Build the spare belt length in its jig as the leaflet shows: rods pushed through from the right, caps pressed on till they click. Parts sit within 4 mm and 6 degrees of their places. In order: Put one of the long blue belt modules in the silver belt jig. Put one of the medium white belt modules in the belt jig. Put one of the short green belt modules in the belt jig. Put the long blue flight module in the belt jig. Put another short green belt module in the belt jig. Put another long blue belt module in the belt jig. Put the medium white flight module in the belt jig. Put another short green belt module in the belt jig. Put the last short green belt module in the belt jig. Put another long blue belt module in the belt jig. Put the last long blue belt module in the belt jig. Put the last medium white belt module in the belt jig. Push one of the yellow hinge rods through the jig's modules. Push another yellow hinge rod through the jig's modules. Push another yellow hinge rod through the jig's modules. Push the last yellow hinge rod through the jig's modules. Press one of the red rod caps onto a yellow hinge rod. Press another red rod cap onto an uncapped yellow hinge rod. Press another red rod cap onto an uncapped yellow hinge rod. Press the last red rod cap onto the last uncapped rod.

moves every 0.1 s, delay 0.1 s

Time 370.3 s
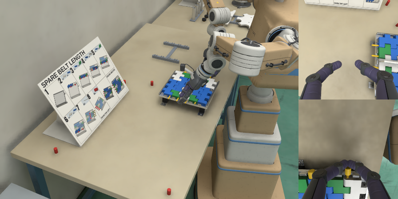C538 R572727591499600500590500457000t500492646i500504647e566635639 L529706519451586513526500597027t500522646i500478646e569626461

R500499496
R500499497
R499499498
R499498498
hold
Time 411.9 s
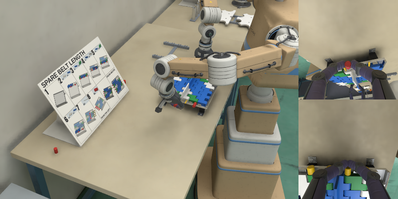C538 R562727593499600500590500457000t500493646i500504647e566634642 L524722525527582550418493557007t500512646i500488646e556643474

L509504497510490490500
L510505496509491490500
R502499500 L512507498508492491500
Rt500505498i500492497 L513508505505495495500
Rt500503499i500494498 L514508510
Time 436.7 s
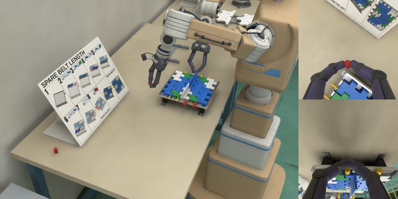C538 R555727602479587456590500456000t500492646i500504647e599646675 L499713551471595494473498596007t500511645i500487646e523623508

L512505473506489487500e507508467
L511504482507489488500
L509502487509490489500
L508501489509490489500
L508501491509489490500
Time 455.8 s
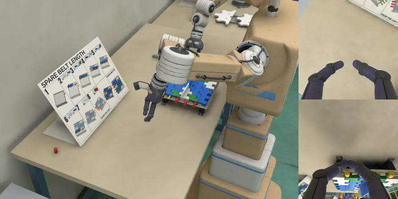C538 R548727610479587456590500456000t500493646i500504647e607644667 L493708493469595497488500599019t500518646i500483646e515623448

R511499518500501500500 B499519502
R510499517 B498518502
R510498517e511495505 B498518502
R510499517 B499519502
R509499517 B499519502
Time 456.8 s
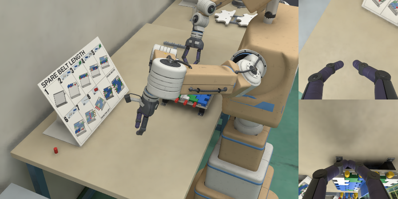C538 R548727611478587455590500455000t500493646i500504647e612642656 L486708476469595496487500599019t500518646i500483646e508623430

R509498516 B499517502
R509499515 B499517501
R508499516500501500500 B499517501
R509499514 B499516502
R509499514 B499515502
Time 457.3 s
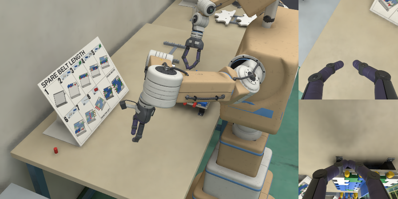C538 R548727610478587455589500455000t500493646i500504647e614642650 L482708466469595496486500599019t500518646i500483646e505623421

R508499514 B499515501
R508499514 B499515501
R507498512 B499514501
R507498512 B499513501
R508499512500501500500 B499513501
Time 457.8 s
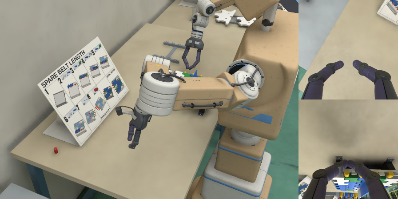C538 R548727610478587455590500456000t500493646i500504647e615642644 L479708459469595496485500599019t500518646i500483646e502623413

R507499511 B499512502
R507499511 B499512502
R506499511 B499511501
R506499509 B499511500
R506499508 B499510501
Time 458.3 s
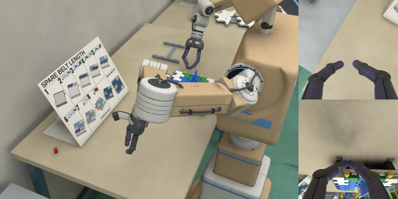C538 R548727610478587455590500455000t500493646i500504647e615642639 L477708452469595496485500599019t500518646i500483646e500623407

R506499508 B500509501
R505498508 B500508501
R504499507 B499508501
R504499506 B499508501
R504498505501501500500 B500507500
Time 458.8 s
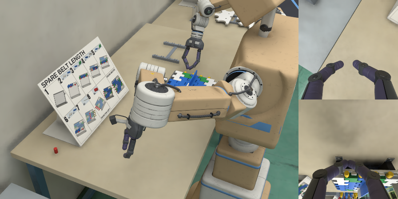C538 R549727610478587455590500456000t500493646i500504647e614642634 L476708448469595495485500599019t500518646i500483646e499623402

R503498505 B500506500
R503499504 B500505501
R503499503 B500504501
R503499503 B500503500
R503499502 B499503500
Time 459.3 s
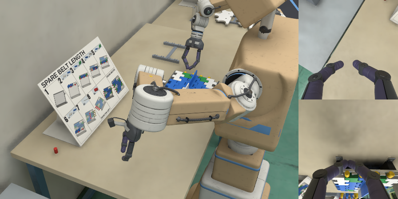C538 R548727610478587456589500455000t500493646i500504647e614642632 L474708445469595495484500599019t500518646i500483646e498623399

R502499501
R502498500
hold
hold
hold
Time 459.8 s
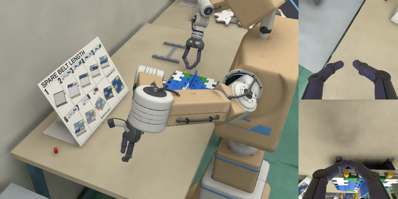C538 R549727610478587456589500455000t500493646i500504647e614642631 L474708444469595495484500599019t500518646i500483646e498623399

hold
L493500501500503502500t500504500i500496500
L484501504501507504500
L476502506502511506500
L470502507502514507500
L468503508502515508500
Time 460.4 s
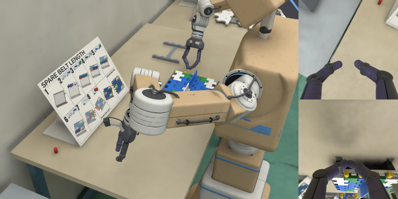C538 R549727610478587456589500455000t500493646i500504647e614642631 L468709446464593499494498600026t500521646i500479646e498625398

L468503510502515509500
L467503511502515509500
L467502511502515509500
L465503510503515509500
L464503509503515509500
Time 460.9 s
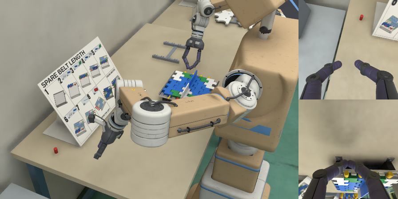C538 R549727610478587456589500455000t500493646i500504647e614642631 L451711452453588513520497598026t500522646i500479646e497631395

L464503508503516509500
L464503507503516509500
L465504509503516509500
L467506512502515509500
L468511517503512508500
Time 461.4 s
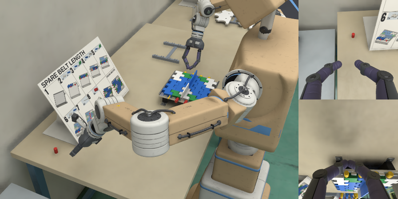C538 R549727610478587456589500455000t500493646i500504647e614642631 L434713457448581528544498590026t500522646i500479646e497637393

L469516520504509507500
L470520524504507506500
L472521526504507505500
L478517523503505504500
L485512517502504503500
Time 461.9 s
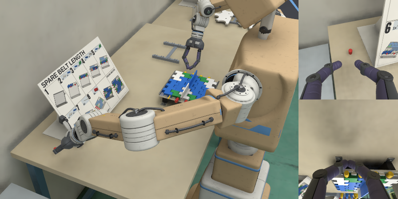C538 R549727610478587456589500455000t500493646i500504647e614642631 L415722468445572542561499580026t500522646i500479646e490645405

L493505509
hold
hold
hold
L501499500
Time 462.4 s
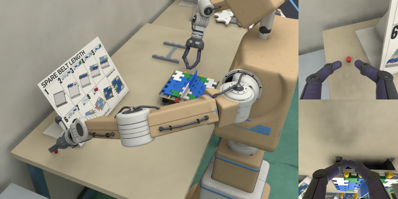C538 R549727610478587456589500455000t500493646i500504647e615642631 L411726473445570545563500577026t500522646i500479646e488648411

hold
L501500500t500498500i500502500
L500502501t500493498i500511497
L500503502t500497499i500504499
L499503502t500500501i500499501
L499503502i500496502
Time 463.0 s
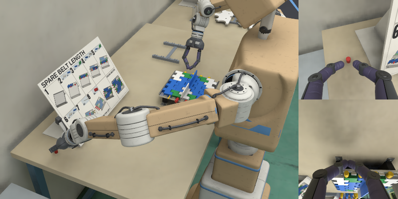C538 R549727610478587456589500455000t500493646i500504647e614642631 L411727474445570545563500577015t500517645i500485645e488649412

L499503502
L499504502
L499504502
L499503502
L498503502
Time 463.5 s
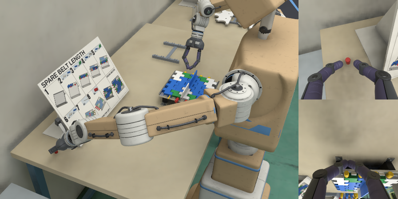C538 R549727610478587456589500455000t500493646i500504647e614642631 L409730475445570545563500577021t500519646i500481647e487651415

L499503501
L499503500
L499503501
L498504501
L499504501
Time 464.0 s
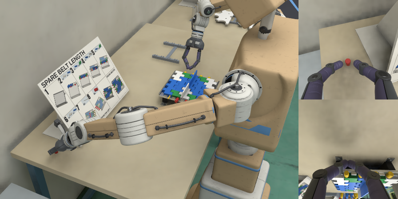C538 R549727610478587456589500455000t500493646i500504647e615642631 L408732476445570545563500577021t500519646i500481647e487653417

L499504501
L499503501
L499503501
L500504500
L500504501
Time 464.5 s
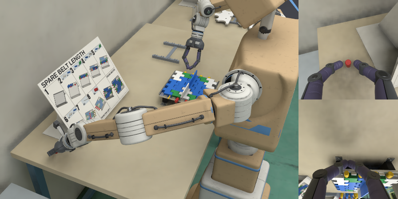C538 R549727610478587456589500455000t500493646i500504647e615642631 L407735477445570545563500577021t500519646i500481647e486656420

L500502501
L500500501
hold
L501499500
L501499499
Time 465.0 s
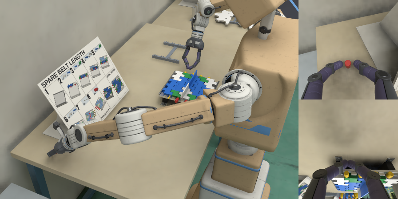C538 R549727610478587456589500455000t500493646i500504647e615642631 L406737477445570545563500577021t500519646i500481647e486657421

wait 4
L501498498
hold
hold
hold
L501499500
hold
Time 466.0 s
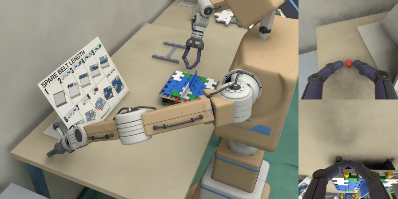C538 R549727610478587456589500455000t500493646i500504647e615642631 L406737477445570545563500577021t500519646i500481647e486657421

L501499500
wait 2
Lt500494500i500505500
hold
Lt500494500i500505500
Lt500494500i500505500
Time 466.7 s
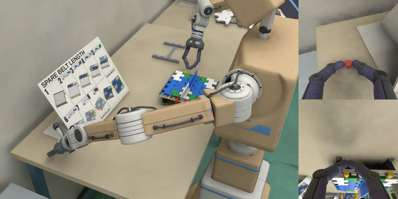C538 R549727610478587456589500455000t500493646i500504647e615642631 L406737477445570545563500577014t500515646i500484647e486657422

Lt500498499i500502499
Lt500493496i500511495
Lt500487493i500521490
Lt500483491i500525487
Lt500484492i500524488
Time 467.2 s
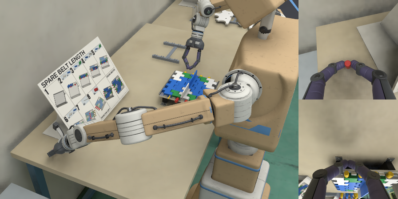C538 R549727610478587456589500455000t500493646i500504647e615642631 L406737477445570545563500577008t500512646i500487646e486657422

Li500523489
L502495499
L502492498
L505487494
L508483490
